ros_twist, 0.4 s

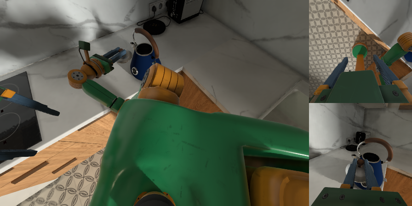R 295 -432 1086, -28 -93 -23, -96 29 0, 22. L 327 -46 1183, 0 0 -100, 0 -100 0, 80. Camera 65 -60 1425, 7 -39 -92, -98 -19 0

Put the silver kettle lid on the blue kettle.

right_twist: {linear: {x: -0.006, y: 0.001, z: 0.003}, angular: {x: -0.01, y: -0.01, z: -0.05}}
right_gripper: {position: 0.000}
left_twist: {linear: {x: 0.000, y: 0.000, z: 0.000}, angular: {x: 0.00, y: 0.00, z: 0.00}}
left_gripper: {position: 0.080}
